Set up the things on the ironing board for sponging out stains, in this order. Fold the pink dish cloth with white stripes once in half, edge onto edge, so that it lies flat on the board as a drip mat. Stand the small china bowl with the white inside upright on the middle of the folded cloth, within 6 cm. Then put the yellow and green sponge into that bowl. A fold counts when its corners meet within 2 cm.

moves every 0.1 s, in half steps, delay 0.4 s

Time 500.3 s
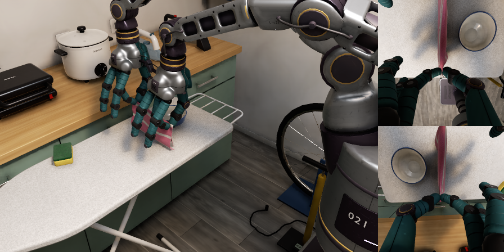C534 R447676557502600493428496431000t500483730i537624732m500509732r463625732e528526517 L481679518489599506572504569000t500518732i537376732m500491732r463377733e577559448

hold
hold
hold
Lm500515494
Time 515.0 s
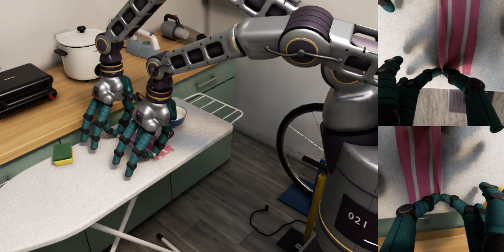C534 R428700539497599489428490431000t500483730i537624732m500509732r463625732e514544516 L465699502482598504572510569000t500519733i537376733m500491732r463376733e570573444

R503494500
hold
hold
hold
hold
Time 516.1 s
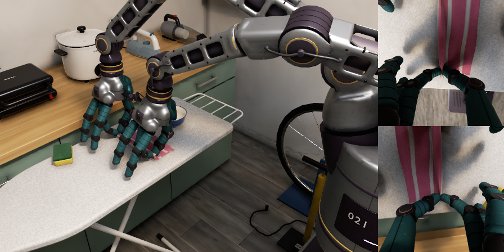C534 R428700539497599489428490431000t500483730i537624732m500509732r463625732e514544516 L465699502482598504572511569000t500519733i537376733m500491732r463376732e570573444

hold
hold
hold
hold
hold
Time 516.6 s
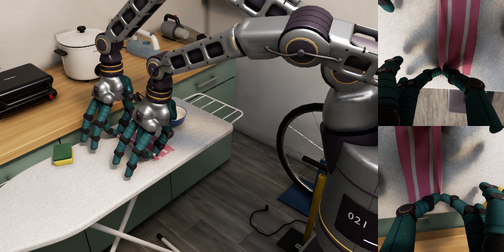C534 R428700539497599489428490431000t500483730i537624732m500509732r463625732e514544516 L465699502482598504572511569000t500519733i537376733m500491732r463376732e570573444

hold
hold
hold
hold
hold
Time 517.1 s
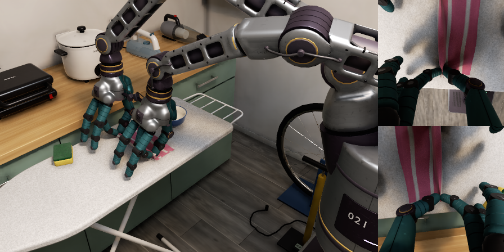C534 R428700539497599489428490431000t500483730i537624732m500509732r463625732e514544516 L465699502482598504572511569000t500519733i537376733m500491732r463376732e570573444

hold
hold
hold
hold
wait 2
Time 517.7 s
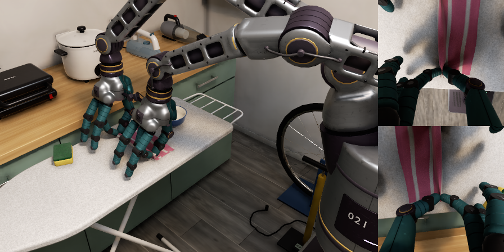C534 R428700539497599489428490431000t500483730i537624732m500509732r463625732e514544516 L465699502482598504572511569000t500519733i537376733m500491732r463376732e570573444

hold
hold
hold
hold
hold
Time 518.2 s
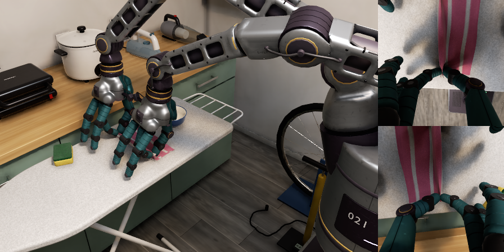C534 R428700539497599489428490431000t500483730i537624732m500509732r463625732e514544516 L465699502482598504572511569000t500519733i537376733m500491732r463376732e570573444

hold
hold
hold
hold
hold
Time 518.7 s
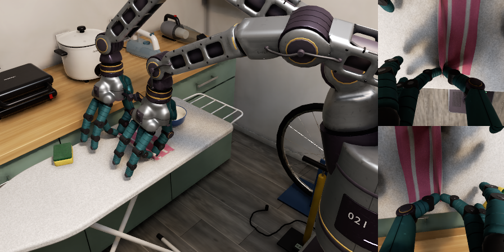C534 R428700539497599489428490431000t500483730i537624732m500509732r463625732e514544516 L465699502482598504572511569000t500519733i537376733m500491732r463376732e570573444

hold
hold
hold
hold
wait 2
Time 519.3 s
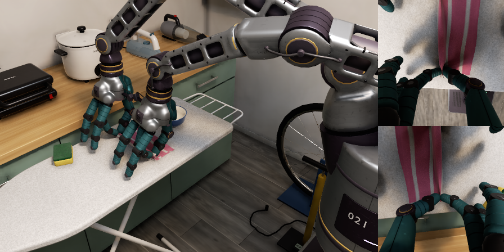C534 R428700539497599489428490431000t500483730i537624732m500509732r463625732e514544516 L465699502482598504572511569000t500519733i537376733m500491732r463376732e570573444

hold
hold
hold
hold
hold
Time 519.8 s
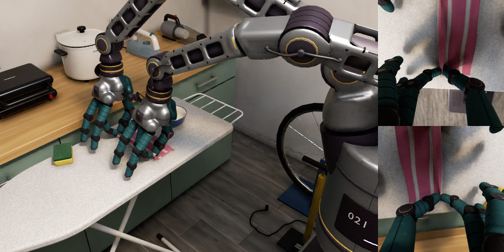C534 R428700539497599489428490431000t500483730i537624732m500509732r463625732e514544516 L465699502482598504572511569000t500519733i537376733m500491732r463376732e570573444

hold
hold
hold
hold
hold
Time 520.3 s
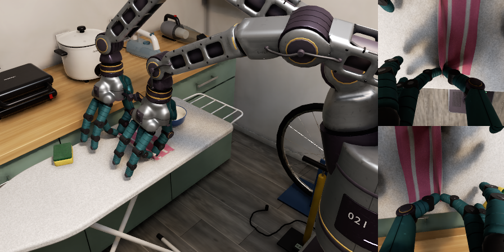C534 R428700539497599489428490431000t500483730i537624732m500509732r463625732e514544516 L465699502482598504572511569000t500519733i537376733m500491732r463376732e570573444

hold
hold
hold
hold
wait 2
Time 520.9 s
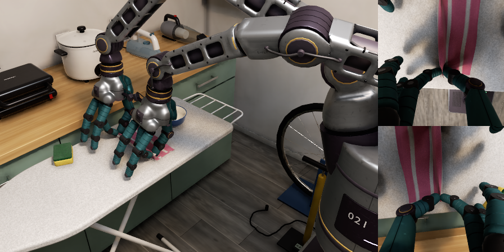C534 R428700539497599489428490431000t500483730i537624732m500509732r463625732e514544516 L465699502482598504572511569000t500519733i537376733m500491732r463376732e570573444

hold
hold
hold
hold
hold
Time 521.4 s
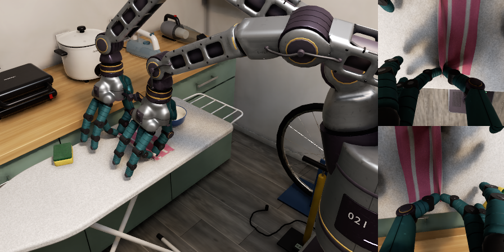C534 R428700539497599489428490431000t500483730i537624732m500509732r463625732e514544516 L465699502482598504572511569000t500519733i537376733m500491732r463376732e570573444

hold
hold
hold
hold
hold
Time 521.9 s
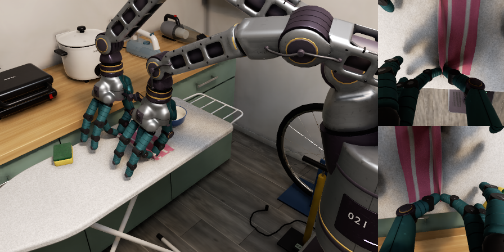C534 R428700539497599489428490431000t500483730i537624732m500509732r463625732e514544516 L465699502482598504572511569000t500519733i537376733m500491732r463376732e570573444

hold
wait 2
Rt500520491i500501499m500469483r500501500 Lt500487494i500498499m500513495r500499499
Rt500511495i500514493m500483491r500513494 Lt500494496i500486493m500504498r500486493
Rt500496500i500522488m500505499r500522488 Lt500505498i500474486m500490501r500469482
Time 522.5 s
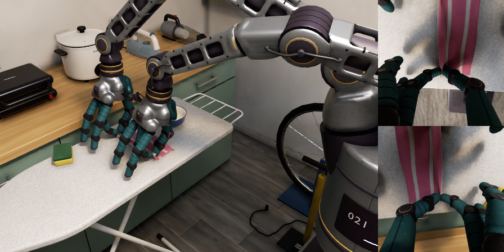C534 R428700539497599489428490431000t500483730i537624732m500509732r463625732e514544516 L465699502482598504572511569000t500519733i537376733m500491732r463376732e570573444

Rt500488502i500529482m500517503r500532479 Lt500510499i500472483m500483502r500471482
Rt500486502i500525483m500519503r500524483 Lt500512501i500479485m500482503r500479485
Rt500489502i500517487m500514503r500517487 Lt500508501i500485488m500490502r500487489
Rt500495501i500509493m500505501 Li500490491
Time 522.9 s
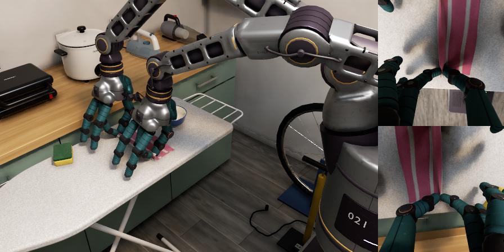C534 R428700539497599489428490431000t500483730i537625732m500509732r463626731e514544516 L465699502482598504572511569000t500519733i537375732m500491732r463375732e570573444

Lt500501500r500495496
R503488500t500496500m500504500r500501499 L503486500t500504500m500496500
R501464499t500490500m500510500 L501462499t500509500m500491500
R502440496t500485500m500515500 L500436494t500514500m500486500
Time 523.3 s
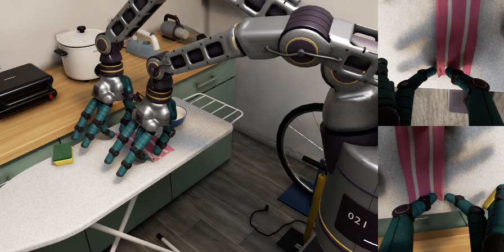C534 R428700539497599489428490431027t500471731i537662709m500526734r463660710e514544516 L465699502482598504572511569027t500529732i537342712m500474735r463341711e571573444

R500430494 L502424493t500512500m500488500
R503432497 L507430483t500508500
R511438506 L519444459e505454463
R520440517 L532456431
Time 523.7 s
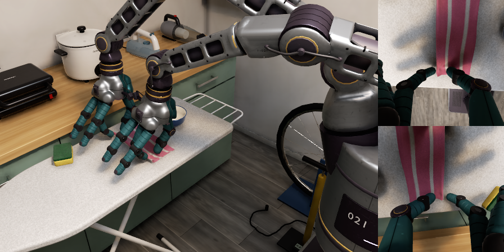C534 R428698539497599489428490431036t500467732i537664707m500531735r463664707e515542515 L464696502482598504572511569035t500533732i537336707m500469735r463335706e571571444

R533440525 L542462412
R539440529 L548464404
R544442531 L550466399
R538450528 L550466399
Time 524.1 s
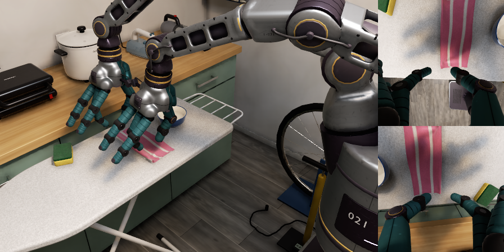C534 R428686538496599489428490431059t500455732i537664707m500542735r463664707e520534514 L465684499481598504572511569058t500544732i537336706m500458735r463335706e573560439

R523472517499500499500 L550468399
R507490505 L548468401
L545468401
L545468401e525464429
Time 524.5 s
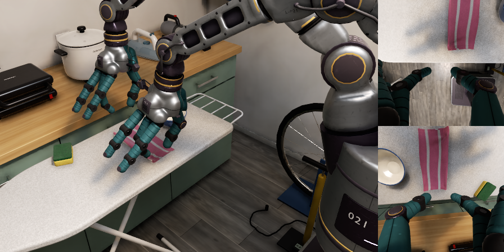C534 R436672544496599489428489431060t500455732i537664707m500543735r463664707e527526515 L474676478480598504572512569059t500545732i537336706m500458735r463335706e579539424

L550468399
L550468399
L548468401
L542472415
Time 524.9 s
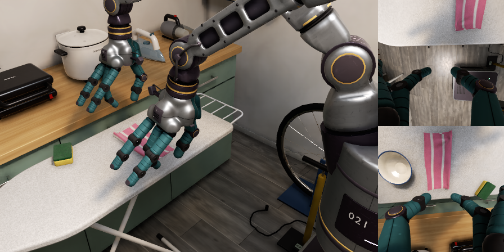C534 R438669546497599488428489431060t500455732i537664707m500543735r463664707e529524516 L484670457480598505572512569059t500545732i537336706m500458735r463335706e587525409

L524482449
hold
R503498503
hold
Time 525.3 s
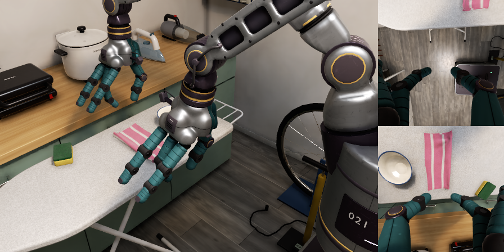C534 R438669546497599488428490431060t500455732i537664707m500543735r463664707e529524516 L494663435480598505572512569059t500545732i537336706m500458735r463335706e597515393

hold
R504492499 L504496499500500500500
R504492499
R504492499
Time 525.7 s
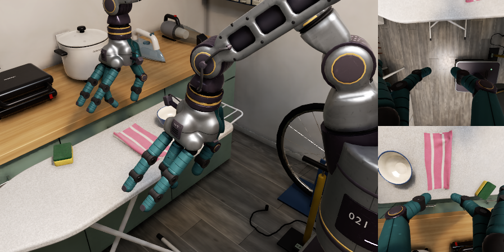C534 R438669546497599488428490431060t500455732i537664707m500543735r463664707e529524516 L497661429481598504572511569059t500545732i537336706m500458735r463335706e599513389

hold
hold
hold
R503496500t500494502i500496503m500506502r500496503
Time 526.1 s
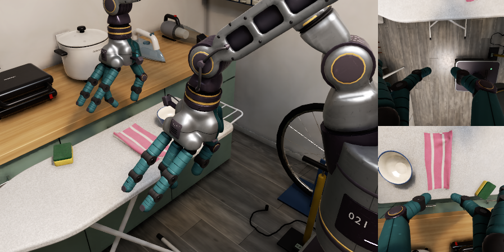C534 R438669546497599488428490431060t500455732i537664707m500543735r463664707e529524516 L497661429482598504572510569059t500545732i537336706m500458735r463335706e599513389

Rt500478506i500484513m500526506r500484513
Rt500447505i500474518m500548504r500468521
Rt500437499i500461522m500553499r500461522
Rt500450494i500469515m500547494r500469515
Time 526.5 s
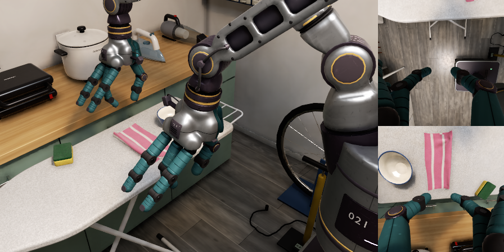C534 R439669546497599488428490431060t500455732i537664707m500543735r463664707e529524516 L497661429482598504572510569059t500545732i537336706m500458735r463335706e599513389

Rt500472494i500481508
Rt500491498m500514497
Rt500494498r500498501
hold
